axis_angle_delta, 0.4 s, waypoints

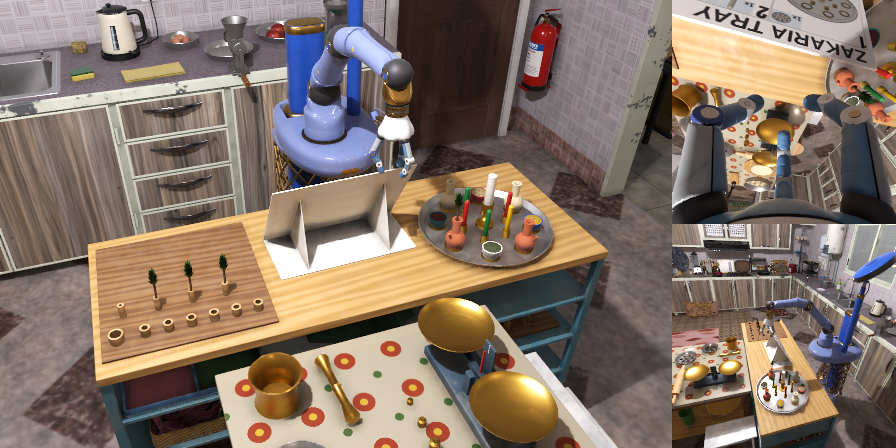R 640 13 313, 9 -1 -100, 25 97 2, 52, tips 0 -34 147, 29 17 147, -29 17 147. Base. Camera 1947 -584 1176, -77 25 -59, 31 95 0

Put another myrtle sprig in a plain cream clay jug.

position: 0.0 0.0 0.0; gripper: 5.2; thumb: 0.0 0.0 0.0; index: 0.0 0.0 0.0; middle: 0.0 0.0 0.0
base: 0.0 -7.5 0.2
